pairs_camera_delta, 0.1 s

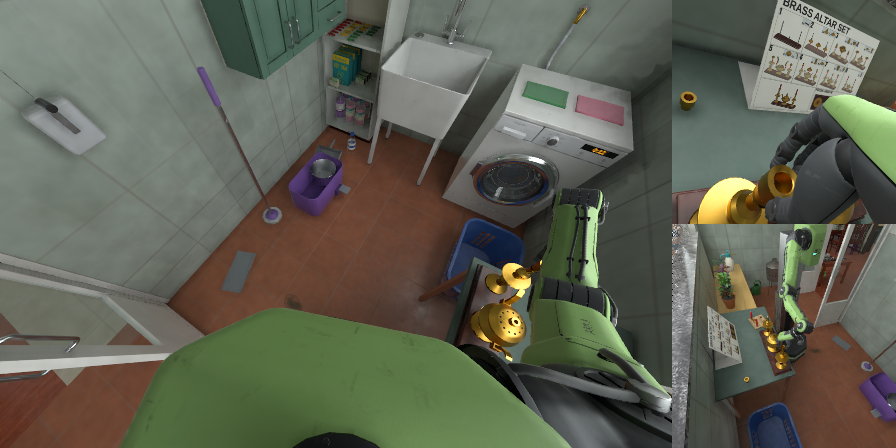R 609 121 653, 0 45 89, 36 83 -42, 22, tips 13 27 124, 24 66 126, 3 63 124, -10 43 55. Base. Camera 932, 0 -48 -88

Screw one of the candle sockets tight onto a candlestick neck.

position x=-1 y=-1 z=+1 rotation rx=+0.0 ry=+5.0 rz=+9.2 grip=+1 thumb thumb_x=-1 thumb_y=-1 thumb_z=+0 index index_x=+1 index_y=+1 index_z=+0 middle middle_x=+0 middle_y=+2 middle_z=+0 ring ring_x=+0 ring_y=+0 ring_z=+1 | base forward=+0 left=+0 turn_left=+0.0
